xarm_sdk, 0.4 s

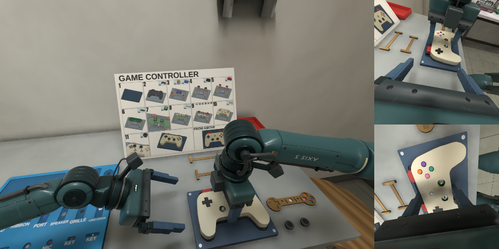R 348 -100 40, 0 0 -100, -98 -18 0, 69. L 337 29 63, 14 -85 -50, -99 -16 0, 110. Base. Head 0 36. Camera 117 0 449, 81 0 -58, 0 -100 0
right.set_servo_cartesian([347.8, -99.8, 40.2, 179.8, -0.1, -79.8])
right.set_gripper_position(535)
left.set_servo_cartesian([336.9, 28.5, 62.6, -179.9, -59.9, -80.7])
left.set_gripper_position(848)
base.move(0.0, 0.0, 0.0)
head.move(0.0, 35.5)

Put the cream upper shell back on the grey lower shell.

right.set_servo_cartesian([348.9, -99.9, 37.3, 179.9, 0.0, -79.8])
right.set_gripper_position(458)
left.set_servo_cartesian([336.9, 28.6, 62.5, -180.0, -59.9, -80.7])
base.move(0.1, 0.1, 0.0)
